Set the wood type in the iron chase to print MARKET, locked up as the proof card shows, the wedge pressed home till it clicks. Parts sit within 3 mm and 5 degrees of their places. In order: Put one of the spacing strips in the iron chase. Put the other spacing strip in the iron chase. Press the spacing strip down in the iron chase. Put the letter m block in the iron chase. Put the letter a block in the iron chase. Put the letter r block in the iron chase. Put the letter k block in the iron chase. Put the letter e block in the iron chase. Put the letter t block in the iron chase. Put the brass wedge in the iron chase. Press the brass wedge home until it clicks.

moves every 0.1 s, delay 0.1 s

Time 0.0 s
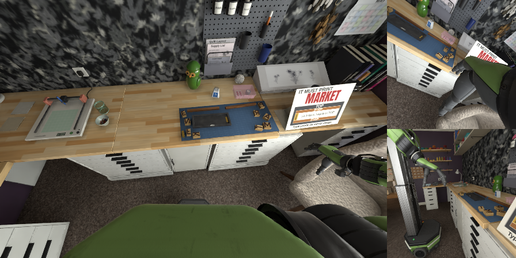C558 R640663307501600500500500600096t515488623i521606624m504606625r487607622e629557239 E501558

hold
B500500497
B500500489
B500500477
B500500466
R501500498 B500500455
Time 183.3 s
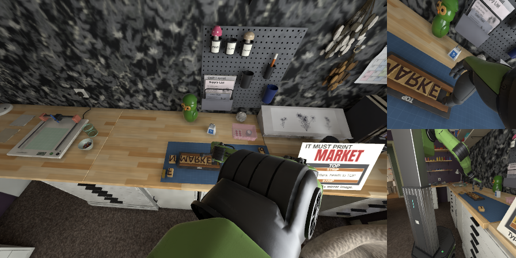C550 R529690359501600499511501599062t515508625i523585625m507585625r490540566e584610293 E452550

R501500499 B500500435
R501500499 B500500430
B500500426
B500500426
B500500430
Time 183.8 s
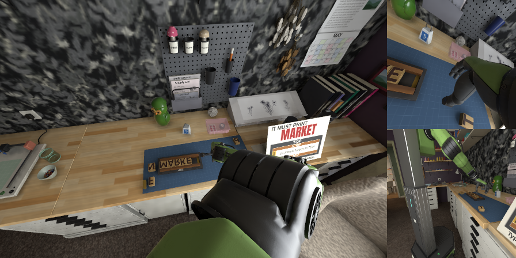C550 R529690359501600499511501599062t515508625i523585625m507585625r490540566e584610293 E452550

B500500437
B500500446
B500500458
B500500472
R498500500500500500500 B500500487
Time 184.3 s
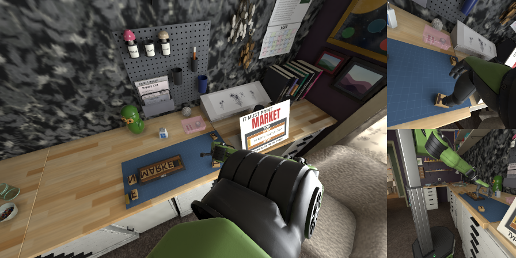C550 R529690359501600499511501599062t515508625i523585625m507585625r490540566e584610293 E452550

hold
R498500501
hold
hold
hold
R501501500500504500500
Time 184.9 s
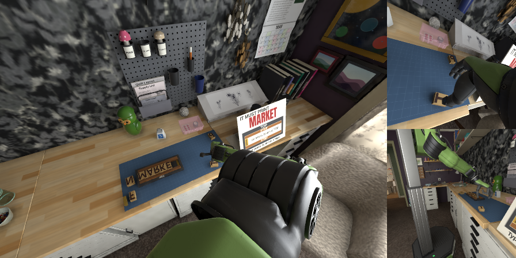C550 R528690359501600499511501599062t515508625i523585625m507585625r490540566e583610293 E452550

R502503501499508501500
R503504501499513501500
R504505501499516501500
R503505501498517501500
R502506500498518501500
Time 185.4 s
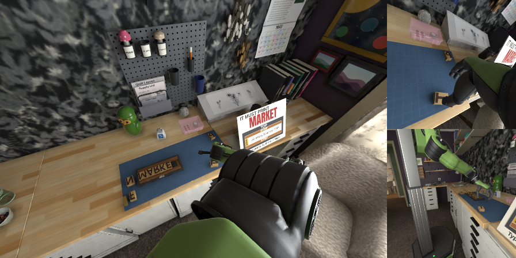C550 R530692360499600498531503595062t515508625i523585625m507585625r490540566e579614292 E452550

R502506500498518501500
R503505499499518500500
R503505499499518500500
R502505499499518500500
R503505498499518500500
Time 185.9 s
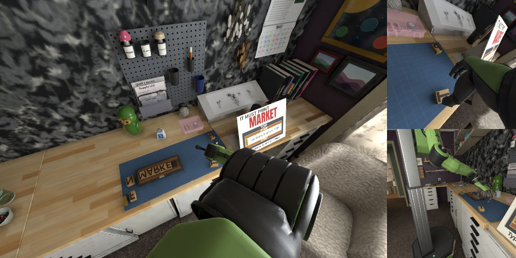C550 R532695360496600496561506579062t515508625i523585625m507585625r490540566e571620292 E452550

R502504498500518500500
R502504498500518500500
R502505499500518499500
R502505498499518499500
R501505498500518499500
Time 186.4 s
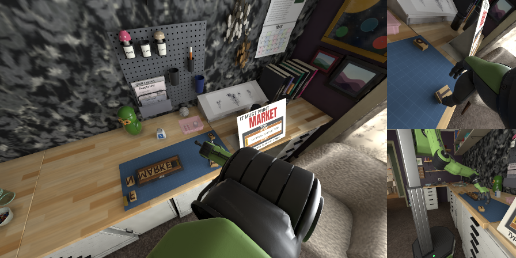C550 R534698360495600497584506555062t515508625i523585625m507585625r490540566e564624293 E452550

R501505498500517498500
R500504498500517498500
R500503497500518498500
R499503496500517497500
R499502497500514498500
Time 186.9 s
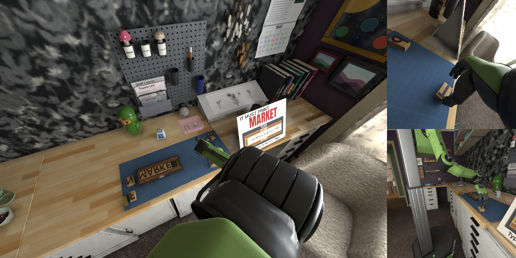C550 R535701359498600498597503524062t515508625i523585625m507585625r490540566e555627296 E452550

R500501498501510498500
R500500498
R500500499500502500500
hold
R500500500
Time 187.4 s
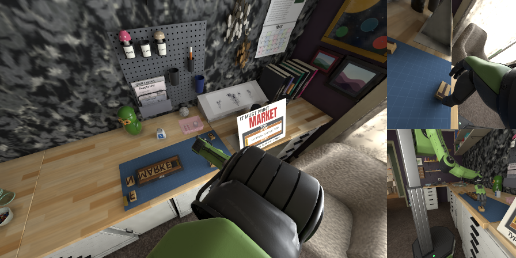C550 R535701358499600499599501512062t515508625i523585625m507585625r490540566e552628297 E452550

hold
R500505500e500505500
R500513500e500513500
R500520500e499520500
R499522500e499522500
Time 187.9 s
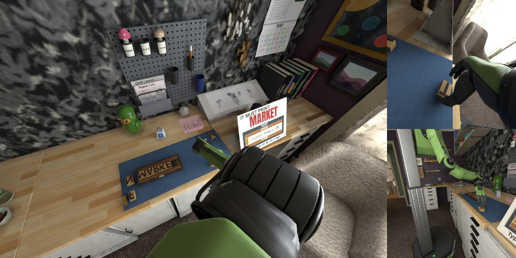C550 R536702358499600499599501512062t515508625i523585625m507585625r490540566e552627297 E452550

R499519500e501521500
R500511500e501514500
Re501505500
R500500500
hold
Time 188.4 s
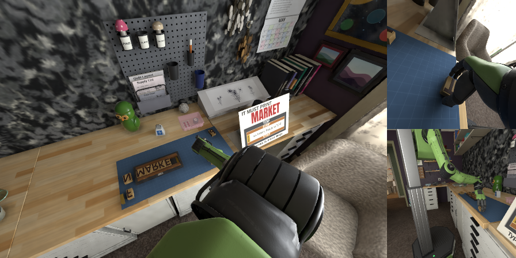C550 R535701358499600499599501512062t515508625i523585625m507585625r490540566e552628297 E452550

hold
hold
Rt500505500i500495500m500495500
hold
Ri500495500m500495500
Rt500504500i500495500m500495500
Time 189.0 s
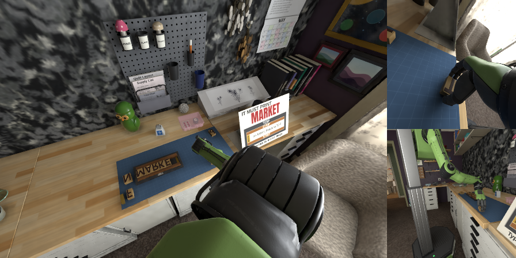C550 R535701358499600499599501512053t515512625i523580625m507580625r490540566e552628297 E452550

Rt500504500i500495500m500495500
Rt500504500i500495500m500495500
Rt501500500i500499500m500499500
Rt501506499i500498499m500498499r500500499
Rt501512498i500496499m499496498r500500497
Rt501515498i499493499m499494498
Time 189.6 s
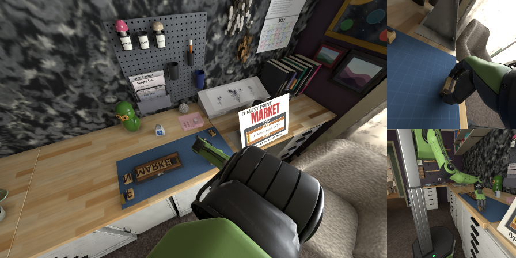C550 R535701358499600499599501512047t515515624i524577625m507576625r490540565e552628297 E452550

Rr500500497
Rt500514498i499491499m500492499r500500497
hold
Ri500492499r500500497
hold
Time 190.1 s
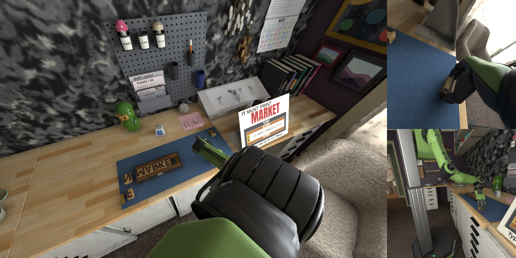C550 R535701358499600499599501512045t515516624i523576625m506576625r490540560e552628297 E452550

R500497500r500501497
R500490500e501492500
R500482500e500483500
R500477500500500500500r500501499e500477500
R500478499e500478500
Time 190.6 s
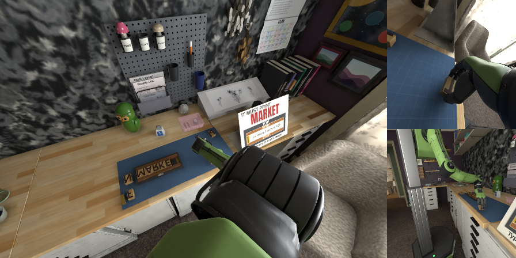C550 R535701358500600499599501512045t515516624i524576625m506576625r490541557e552626297 E452550

R500482499e500481500
R501490500r500501499e500489500
hold
R500500500
hold
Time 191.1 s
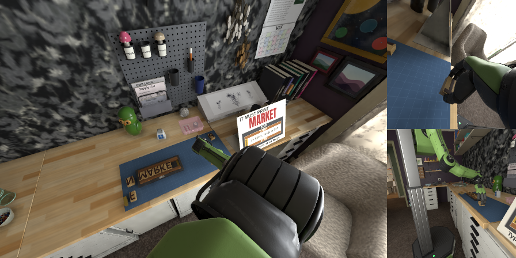C550 R536701358500600499599501512045t515516624i524576625m506576625r490543556e553628297 E452550

hold
B500500502
B500500513
B500500531
R498499500 B500500549
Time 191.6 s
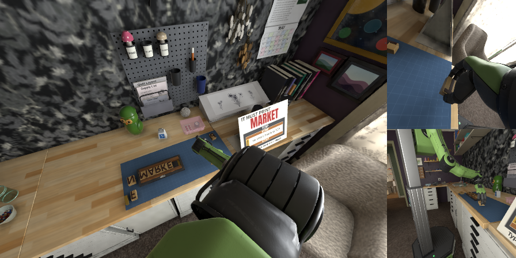C550 R535701358499600499599501512045t515516624i524576625m506576625r490543556e552628297 E452550

B500500558
B500500557
B500500548
B500500533
R501500500
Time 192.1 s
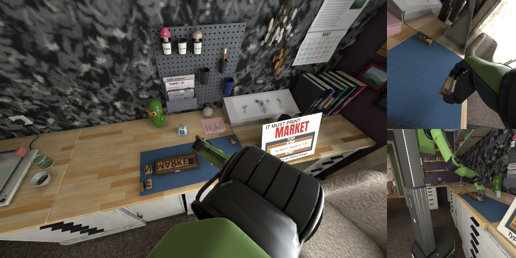C550 R535701358500600499599501512045t515516624i524576625m506576625r490543556e553628297 E452550

hold
hold
hold
hold
hold
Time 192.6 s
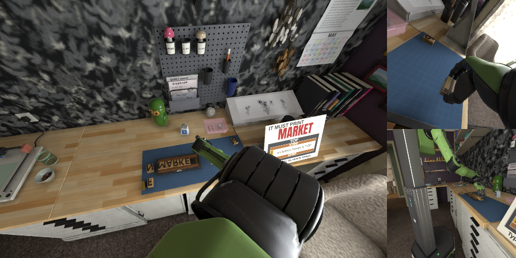C550 R535701358500600499599501512045t515516624i524576625m506576625r490543556e552628297 E452550

R498499501500496501500
R496498503499492502500
R494497505498488503500
R491497505498484503500
R490497505498482504500
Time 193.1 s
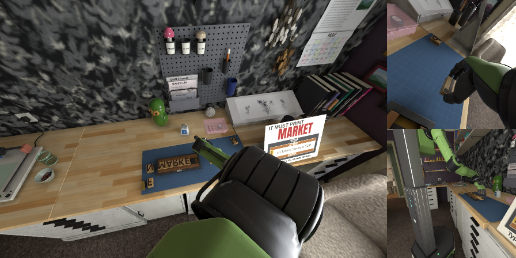C550 R532700360496600496596505529045t515516624i524576625m506576625r490543556e555627296 E452550

R489497505499482504500
R489498504499482503500
R489498504499481503500
R488497503499481502500
R487496502499482502500
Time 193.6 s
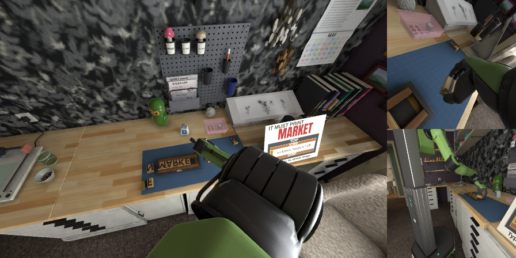C550 R525699362493599492580511559045t515516624i524576625m506576625r490543556e558626295 E452550

R487497502499482502500
R487497502500482502500
R487497501500482502500
R486496500500481501500
R486496501501481501500
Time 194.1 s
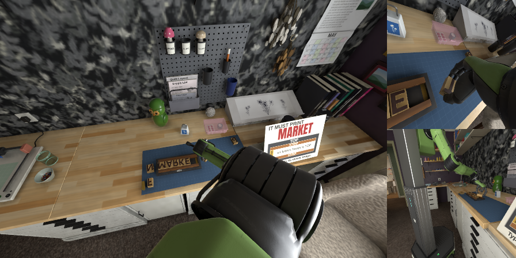C550 R517697362494599489555513583045t515516624i524576625m506576625r490543556e561626293 E452550

R485496502501482501500
R485496501501482500500
R484496500502481500500
R485496499502482501500
R485496499503482500500
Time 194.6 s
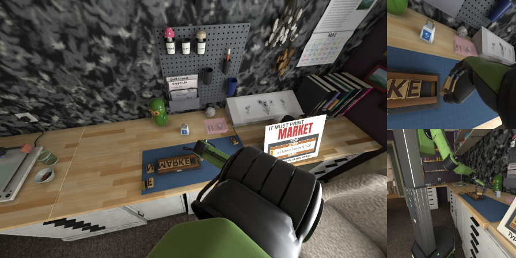C550 R509695362497599490524510597045t515516624i524576625m506576625r490543556e562626292 E452550

R485497499503482500500
R484497499504482500500
R484496500504482500500
R485496501505483499500
R488496500504486499500
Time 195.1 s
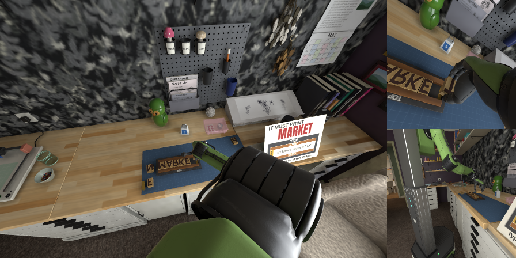C550 R501693361501600497491503600045t515516624i524576625m506576625r490543556e562626290 E452550

R492497499503490499500
R496498499502495500500
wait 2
R500500500500500500500
R500501500
R500505500e500505500
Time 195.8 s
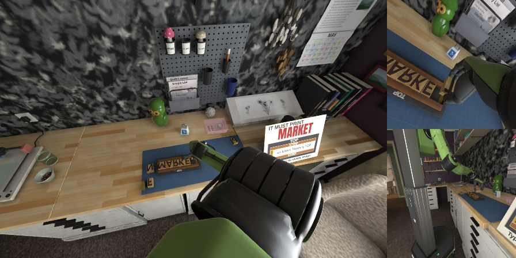C550 R499692361501600500481500598045t515516624i524576625m506576625r490543556e562626290 E452550

R500513500e500513500
R500520500e499520500
R499524500e499523499
R499524500e499523500
R500519499e501522500
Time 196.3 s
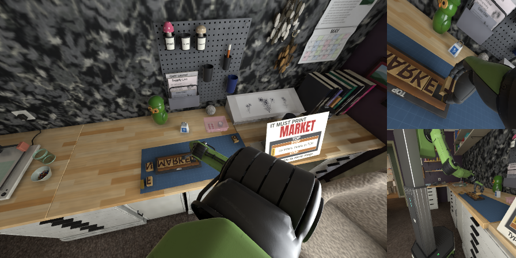C550 R499693361501600500481501598045t515516624i524576625m506576625r490543556e562628289 E452550

R500511499e501514500
hold
hold
hold
hold
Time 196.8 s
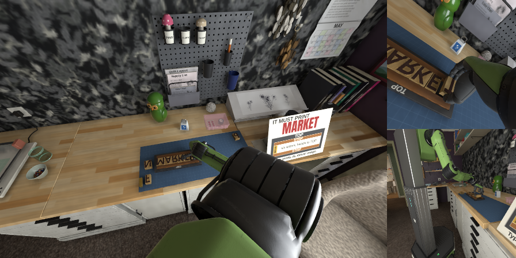C550 R499692361501600500481500598045t515516624i524576625m506576625r490543556e562626290 E452550

R499500500500499500500
R498500499
R498500499
hold
hold
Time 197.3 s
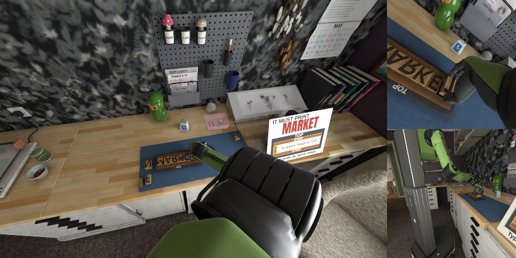C550 R498692361501600500480500598045t515516624i524576625m506576625r490543556e562627289 E452550

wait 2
R500501500
R500502500
R500503500e500504500
R499504500e500506500
R500504500e500506500
R500503500e500504500
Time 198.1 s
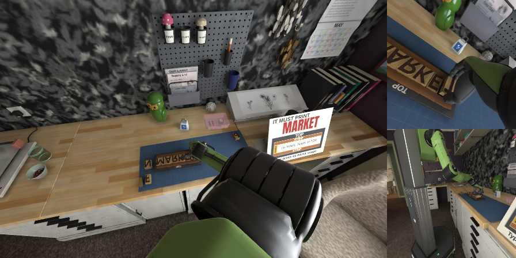C550 R498692361501600500480500598045t515516624i524576625m506576625r490543556e562627289 E452550

R500504500e500504500
R500503499e500504500
R500502499
R500501500i498492499m501492497
hold
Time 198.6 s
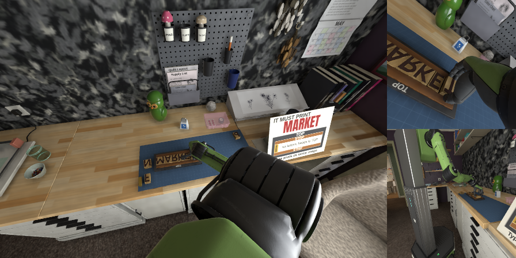C550 R498692360501600500480500598045t515516624i524576625m506576625r490543556e562627289 E452550

hold
hold
R499500500
R498501499
R497500499
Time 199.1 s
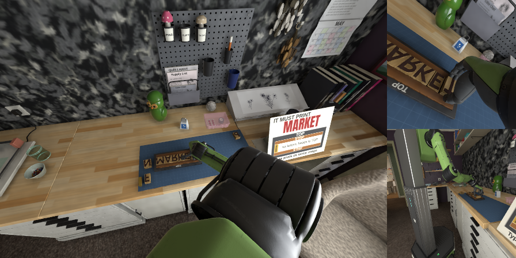C550 R498692361501600500480500598045t515515624i523575625m508575625r490543556e561627289 E452550

hold
R498500500500500500500
hold
R499500500
R499499500
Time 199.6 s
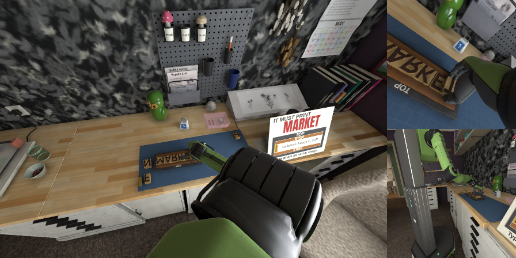C550 R497692360501600499480501598045t515515624i523575625m508575625r490543556e560627289 E452550

R499499499
R499500499
R499500499
Ri500493499m499493499
hold
hold
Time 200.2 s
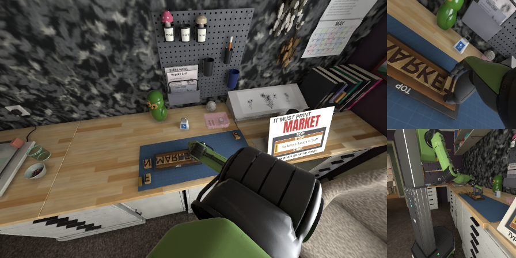C550 R496692360501600499480501598045t515515624i523575625m507576625r490543556e560627289 E452550

Rt500508499i500496499m500496499
Rt500501500i500499500m500499500
Rt500499500i500501500m500501500
Rt500498500i500503500m500503500
Rt500497500i499504500m500504500
Rt500493500i500508500m500507500r500499502
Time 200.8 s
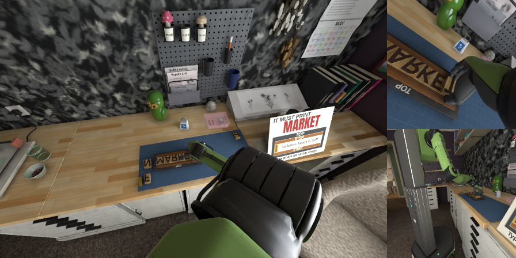C550 R496692360501600499480501598051t515512624i523579625m507579625r490543556e560627289 E452550

Rt500495500m500506500r500499505
Rm500505500r500497506
Rt501500500r500498506
Rr500499505
Rm499500500
